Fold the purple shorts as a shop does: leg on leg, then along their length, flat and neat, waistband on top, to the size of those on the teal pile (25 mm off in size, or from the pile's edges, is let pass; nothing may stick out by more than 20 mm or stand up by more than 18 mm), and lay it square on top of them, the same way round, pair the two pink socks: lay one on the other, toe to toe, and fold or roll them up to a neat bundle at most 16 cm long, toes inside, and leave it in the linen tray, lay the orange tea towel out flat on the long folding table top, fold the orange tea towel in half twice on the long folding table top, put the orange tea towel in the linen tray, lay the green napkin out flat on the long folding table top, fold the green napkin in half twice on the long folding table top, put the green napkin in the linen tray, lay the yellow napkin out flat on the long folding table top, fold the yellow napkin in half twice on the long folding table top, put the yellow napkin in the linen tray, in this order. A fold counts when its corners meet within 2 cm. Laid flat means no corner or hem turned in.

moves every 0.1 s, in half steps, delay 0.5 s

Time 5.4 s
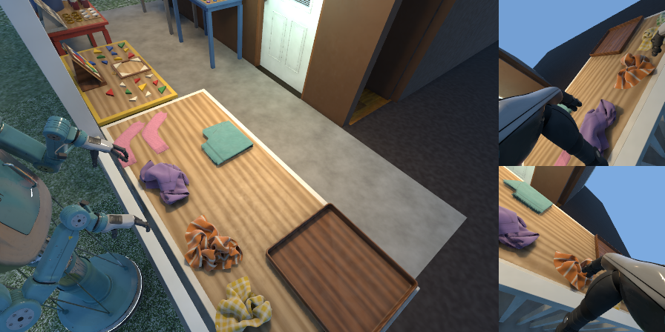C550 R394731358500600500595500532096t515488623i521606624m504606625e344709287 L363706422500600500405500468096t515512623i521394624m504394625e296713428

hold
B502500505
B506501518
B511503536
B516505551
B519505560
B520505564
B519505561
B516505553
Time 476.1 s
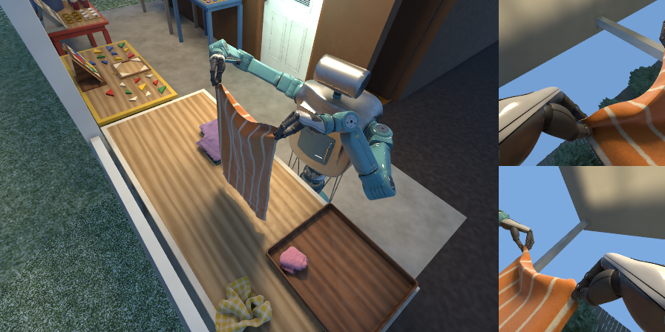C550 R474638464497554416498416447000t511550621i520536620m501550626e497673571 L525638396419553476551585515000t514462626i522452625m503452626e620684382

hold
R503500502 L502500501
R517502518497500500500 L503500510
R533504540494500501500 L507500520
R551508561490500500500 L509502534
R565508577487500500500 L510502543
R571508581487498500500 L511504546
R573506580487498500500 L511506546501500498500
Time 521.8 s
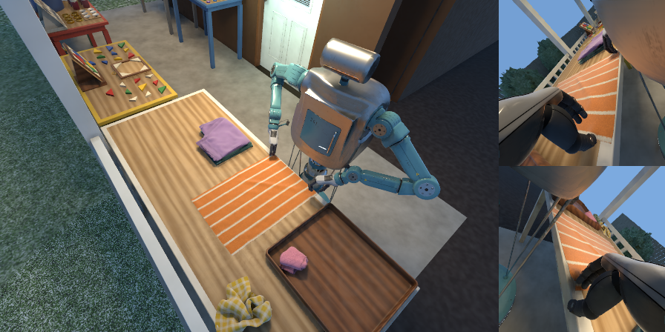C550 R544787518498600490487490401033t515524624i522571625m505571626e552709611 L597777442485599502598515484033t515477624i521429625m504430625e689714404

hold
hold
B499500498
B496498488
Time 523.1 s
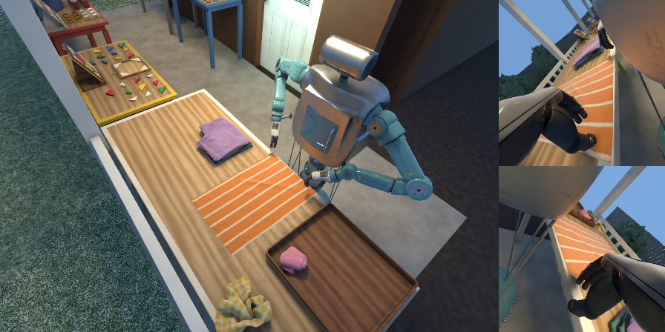C550 R548781530498600491477490403032t515524624i522570625m504570625e563707624 L591777450485599504595515474033t515477624i521429625m504430625e679714402

hold
R497502488500498500500t500498500i500502500m500502500 L504504495500498497500t500501500i500499500m500498500
R496502475503496500500t500497500m500503500 L508506493499494494500
R492500461506494499500 L513512490499492492500
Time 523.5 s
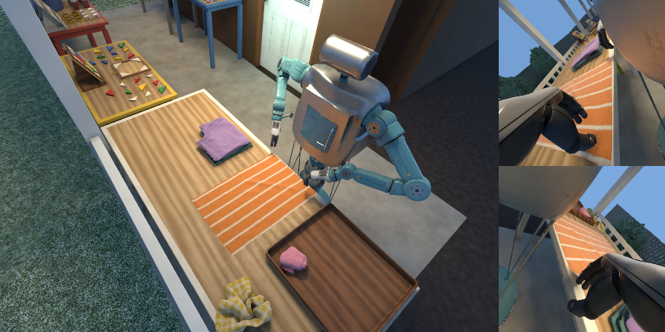C550 R548781530498600492477492403032t515524624i522570625m504570625e563707623 L591777449485599504595515474033t515477624i521429625m504430625e680714402

R490500450504494498500 L515516486499490492500t500501500i500499500
R489500444504494498500 L515518484497488490500
R491500446504492498500 L515516484497488490500
R493498457503494500500 L511512488499490492500
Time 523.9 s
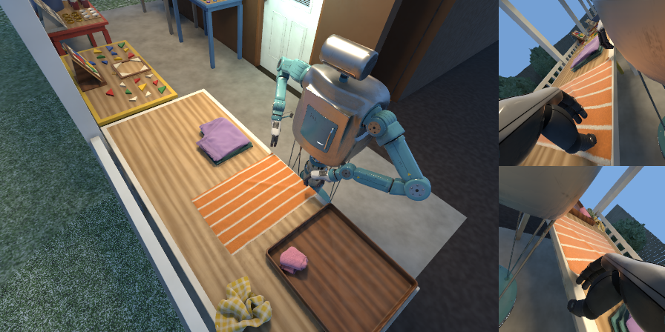C550 R547781528498600492478492403034t515523624i522571625m504571625e561710622 L592777449487599504596514475034t515477624i521429625m504429625e680713402

R494498471502496501500 L509508492499494494500
R498500486
R499500494 L501502498
hold
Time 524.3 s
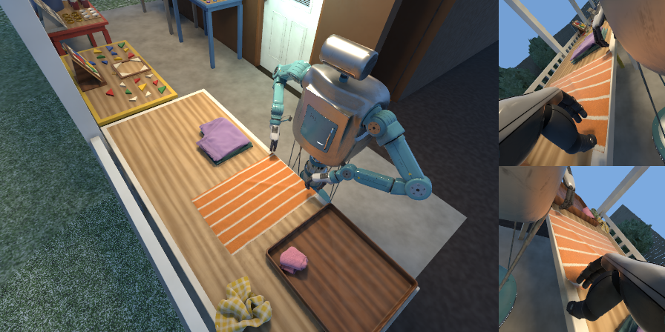C550 R545781518499600496482496402037t515521624i522572625m504573625e555722613 L595781446493600501598507483035t515478624i521428625m504428625e681713403

hold
hold
R500510500 L500508500500506497500
R498522499501498498500 L500516500500512497500
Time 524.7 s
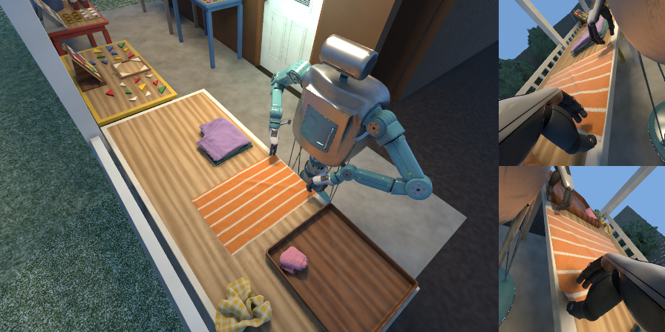C550 R544781513499600497485497401037t515521624i522572625m504573625e554726610 L597782444496600501599504486036t515478624i521428625m504428625e681713403

R500526497 L501520498500516500500
R498524499 L503518500500516500500
R500516500
R500506500 L502504501
hold
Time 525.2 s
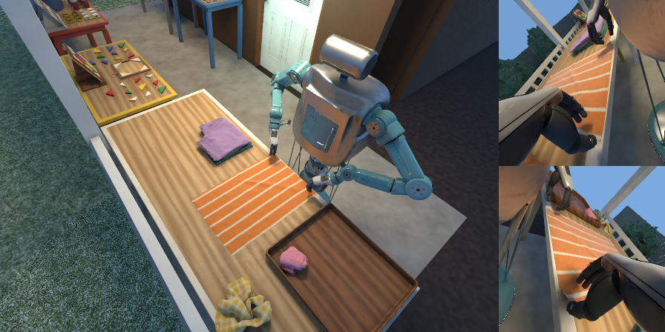C550 R545782513499600497485497401037t515521624i522572625m504573625e554726609 L597783444497600501599503483036t515478624i521428625m504428625e680714402

hold
hold
R500502500 L498502499
R500508500 L498506499500502500500
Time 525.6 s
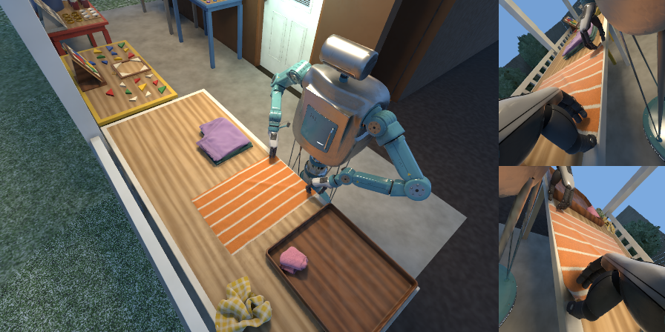C550 R544787513500600497486497401037t515521624i522572625m504573625e555727608 L597786444497600501597503475036t515478624i521428625m504428625e680713402

R500512500 L498510499
R500512500500502500500 L498512499
R500510500 L500512500
R500500500500500500500 L500500500
hold
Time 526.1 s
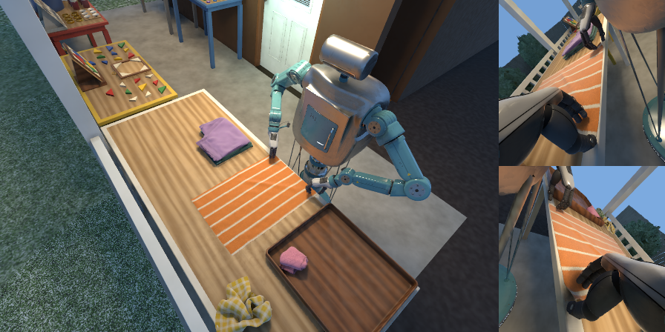C550 R544787513500600497486497401037t515521624i522572625m504573625e555727608 L597787444497600501597503475036t515478624i521428625m504428625e679713402

Rt500500501
hold
hold
hold
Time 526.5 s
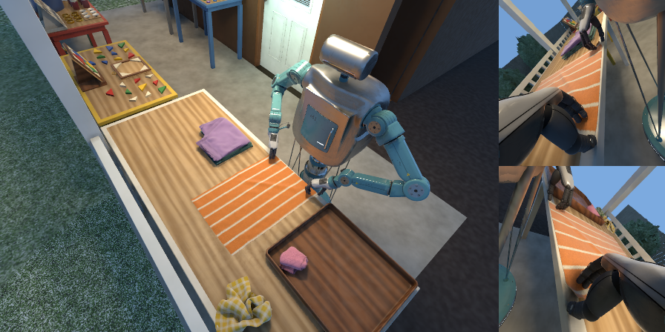C550 R544788513500600498485498401037t515521624i522572625m504573625e555728608 L597788444498600501597503474036t515478624i521428625m504428625e679714402

hold
hold
R500504500 L502502501
L500504500
Rt501500499 L500506500
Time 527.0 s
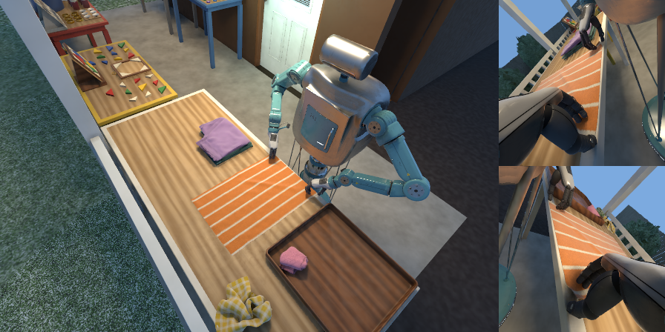C550 R544788512500600497485497401037t515521625i522572625m504573625e555728608 L597788444497600501597503474036t515479624i521428625m504428625e679714402

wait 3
Ri500499500m500498500 Lt500499500i500502500m500501500
Rt500504501i500495500m500495500 Lt500496500i500505500m500505500
L500504500
Ri500495500m500495500 Li500505500m500505500
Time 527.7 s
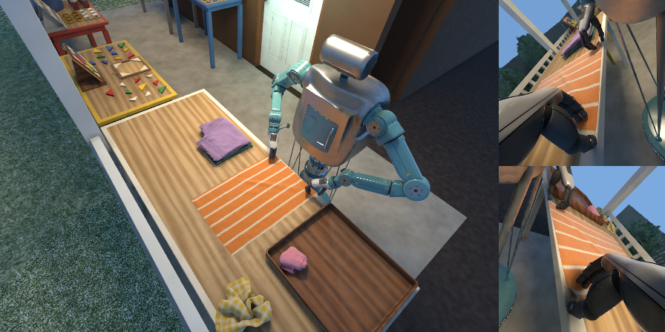C550 R544788512500600497485497401037t515521624i522572625m504573625e555728608 L597788444498600501597503474036t515479624i521428625m504428625e679714402

Rt500506500i500495500m500495500 Lt501495500i500505500m500505500
Rt501507500i500495500m500495500 L498502499i500505500m500505500
Ri500495500m500495500 Li500506500m500505500
R498502499t501508499i500495500m500495500 L498504499t500494500i500506500m500505500
Rt500509499i500495500m500495500 Li500506500m500505500
Ri500495500m500495500 Lt500494500i500507500m500505500
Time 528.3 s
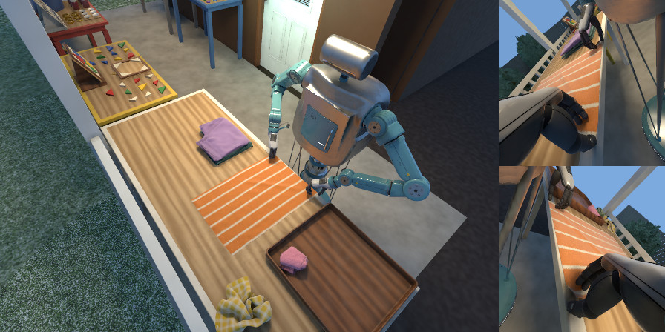C550 R544788513500600498485498401030t515522625i522566625m504567625e555728608 L597788444498600501597502474030t514478624i521433626m504433625e679714402

Rt500505500i500494500m500495500 Lt500493499i500507499m500505500
R500502500t500505500i499494500m500495500 Lt500494500i500508499m500505500
R502504501t500505500i499493499m500495500 L503504500t500495500i500508499m500505500
Rt500505500i499492499m500495500 Lt500495500i500503499m500505500
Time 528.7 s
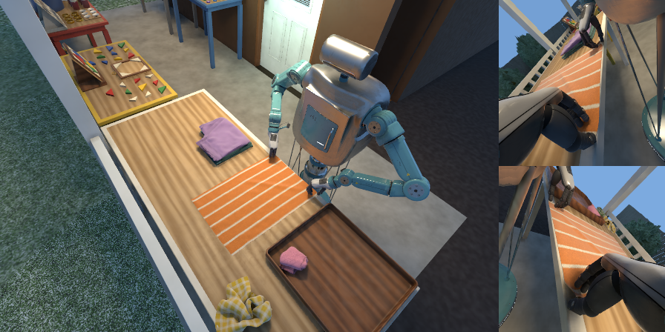C550 R544788513500600498485498401018t515528625i522560626m504561625e555728608 L597788444498600501597503474020t515475625i521439626m504440625e679714402

Rt500505500m500495500 Lt500494500m500505500
Rt500505500i500497499m500494500 Lt500494500m500505500
Rt500506499m500497499 L502506497t500494500
Rt501510497i500491497m501496498 Lt500494500m500501500
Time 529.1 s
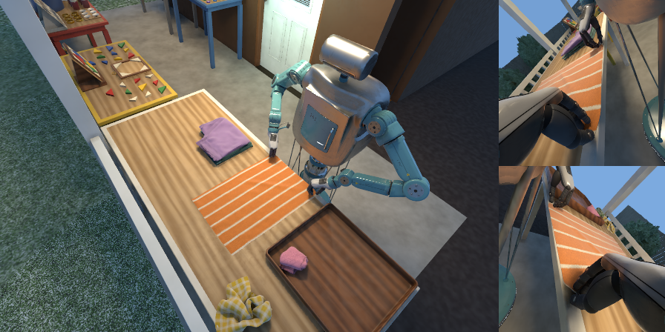C550 R544788512500600497485497401006t515535624i521556627m504555625e555728608 L597788444497600501597503474008t515468624i522444627m504446625e679714402

Rt502519493i498484494m501492496 Lt500493499
Rt503528487i497478490m501489494 Lt500494499
Li499502499m500502499
Rm501489494 L501504498t501487495i499509497m501506497
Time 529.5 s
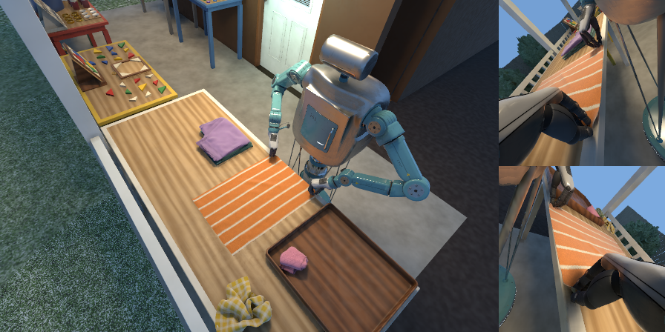C550 R544788512500600497485497401000t515537625i521553626m504551627e555728608 L597788444497600501597503474000t515462625i522446625m504451626e679714402

R500500500i498483492 L500500500500500500500t503478490i499515494m501509496
Lt503475488i499517493m501510495
R500502500 Li498516492
R500498500 Li495514493
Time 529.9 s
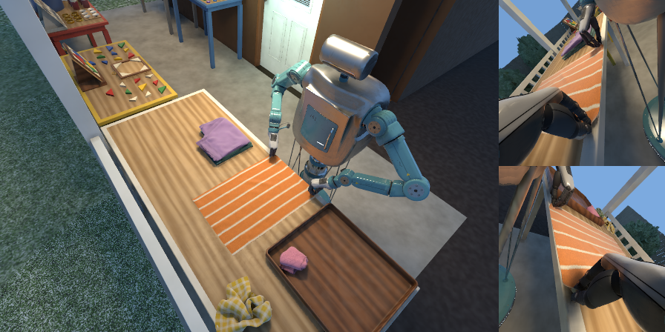C550 R545788512500600497485497401000t515538625i521549625m504552626e556728608 L597788444497600501597503474000t515457625i521446626m504451626e679714402

R500498500500500500500 Li494510495
R500500500
Li497512494
Lt503491496i499507497m500501498
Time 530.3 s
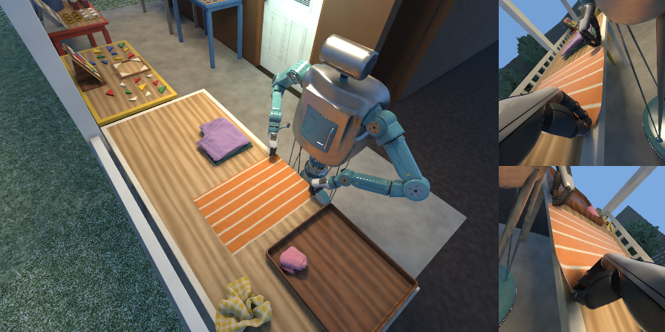C550 R544788513499600496485496401000t515538625i520546624m505551626e556727609 L597788444497600501597503474000t515451623i526451624m505454624e679714402

R500500503
Lt503489495i498508496m500502498
Lt504484492i497512494m500505497
R502500501 Lt504482491i497514493m500506497
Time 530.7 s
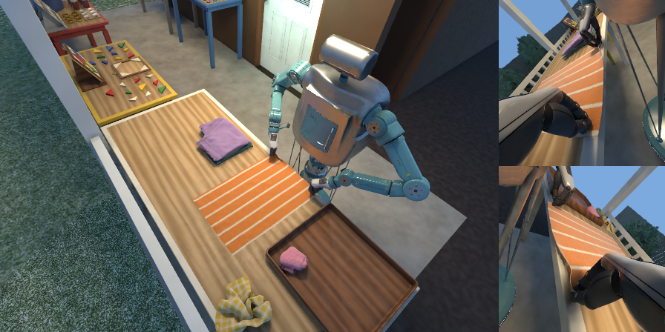C550 R544788513499600497485497401000t515538625i520546624m505551626e556728608 L597788444497600501597503474000t514450622i521450625m505454624e679714402

hold
hold
hold
R500498503 L500498500i501513494
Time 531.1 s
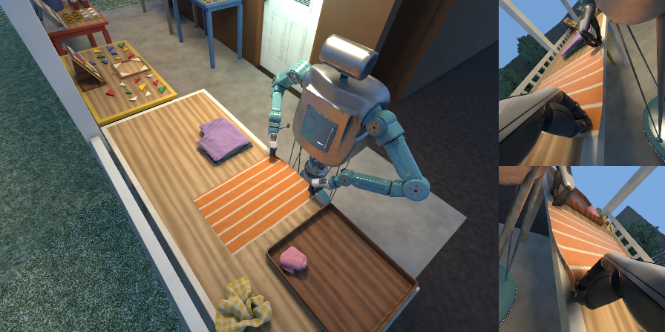C550 R544788513499600497485497401000t515537625i520546624m505550626e556727609 L597788444497600501597503474000t514450622i522449625m505452624e679714402

R499488502494500501500 L500490500501500506500
R499474502489498502500 L500480500503500512500
R501502498500500500500 L500502500500500497500t505484492i499511495
Lm501506497
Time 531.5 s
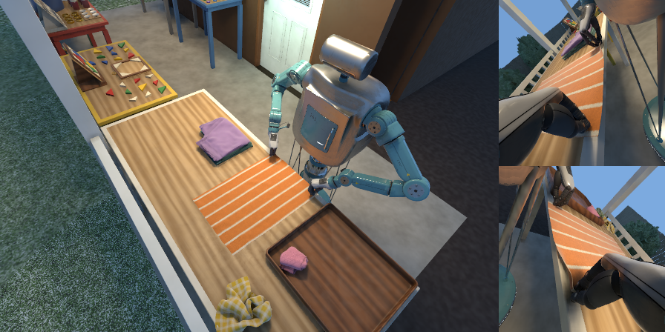C550 R544788513499600497485497401000t516537625i520546624m505550625e556728608 L597788444497600501597503474000t511450622i518451624m503451624e679714402

L497508500
Lt505485492
R500500500
Lt505484492
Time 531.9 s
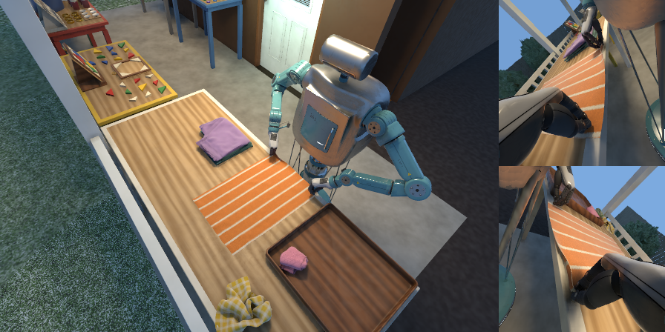C550 R545788513499600496485496401000t516538625i520546624m505550625e556727609 L597786444493600502596508474000t513449622i521451624m503452624e680713402

R500500497 Lt506482491i500513494
hold
hold
Lm502507497
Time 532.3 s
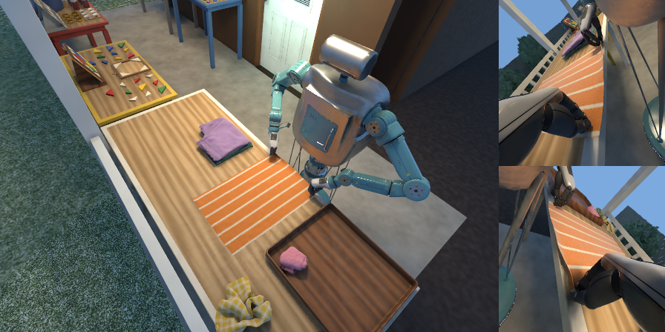C550 R545788514499600497485497401000t516538625i520546624m505549625e556727609 L597788444497600501597504474000t512450622i520451624m503452624e679714402

Lt507482491
Li501512494
hold
hold
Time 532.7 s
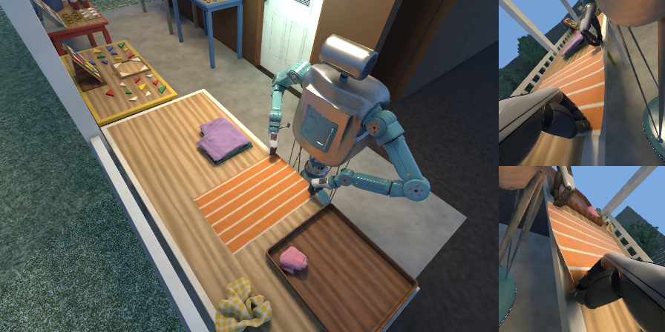C550 R545788513499600496485496401000t516538625i520547624m505547624e556727609 L597788444497600501597503474000t511450622i518452624m503451624e679714402

R500500503
R500498503 Li498511494
R500498503
R500498503
R500498503
Li496510495
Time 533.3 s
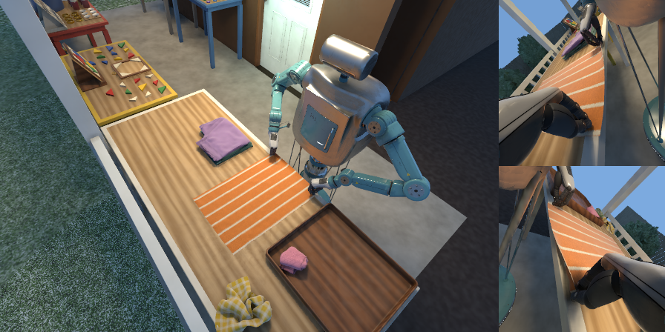C550 R545788513499600496485496401000t516538625i520547624m505547624e556727609 L597788444497600501597503474000t514449622i522452624m504451624e679714402

hold
hold
Lt506482491i501511494m501508496
hold
